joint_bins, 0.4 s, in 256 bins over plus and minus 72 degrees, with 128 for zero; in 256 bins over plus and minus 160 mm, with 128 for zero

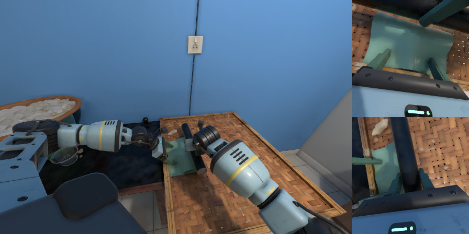R joints 98 -16 -74 56 -133 65 25, 585 220 76, 38 38 -84, 71 -71 -1, 44. L joints 80 74 -72 111 -99 31 -13, 520 304 35, 49 -49 -72, -70 -71 0, 100. Torso joints 357. Camera 202 51 538, 68 49 -55, 59 -81 0

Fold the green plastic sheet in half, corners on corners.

128 126 120 125 130 123 133 79 128 128 128 128 128 128 128 231 129
